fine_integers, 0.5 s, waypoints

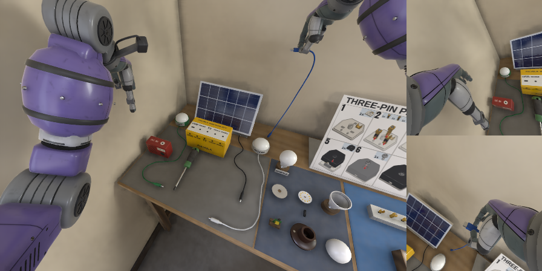R 541 -443 401, 5 7 -100, 84 -54 0, 5, tips 18 33 107, 19 59 109, 6 46 62, -10 43 56. L 579 60 319, 0 0 -100, -100 0 0, 72, tips 15 12 123, 15 -105 124, 6 -44 75, -10 -41 66. Base. Camera 135 -23 575, 66 -19 -72, -28 -96 0
54111,-44262,40050,-27230,-14876,-1173,453,1828,3283,10662,1892,5910,10864,629,4563,6213,-1045,4300,5561,57865,5968,31936,-22219,22208,8,7190,1509,1230,12299,1512,-10543,12367,613,-4377,7452,-990,-4068,6612,0,0,0

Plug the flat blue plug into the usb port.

54230,-40723,46897,-24842,-18687,-598,0,1828,3883,10262,2002,5018,10358,634,4468,6297,-1043,4304,5554,57866,5969,31953,-22229,22215,4,7151,1502,1198,12309,1498,-10568,12416,606,-4338,7481,-988,-4069,6602,-4,8,0
